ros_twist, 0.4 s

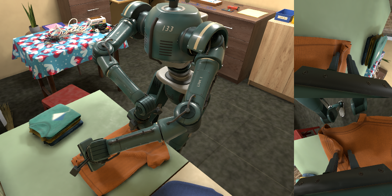R 337 95 25, 0 -34 -94, 0 94 -34, 30. L 580 73 27, 7 -64 -76, -3 -77 64, 24. Base. Camera 747 640 738, -53 -59 -61, -75 67 -1

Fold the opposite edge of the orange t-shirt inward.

right_twist: {linear: {x: -0.001, y: 0.000, z: 0.002}, angular: {x: 0.00, y: 0.00, z: 0.00}}
right_gripper: {position: 0.030}
left_twist: {linear: {x: -0.001, y: 0.003, z: 0.004}, angular: {x: 0.00, y: 0.00, z: 0.00}}
left_gripper: {position: 0.024}
cmd_vel: {linear: {x: 0.000, y: 0.000}, angular: {z: 0.000}}
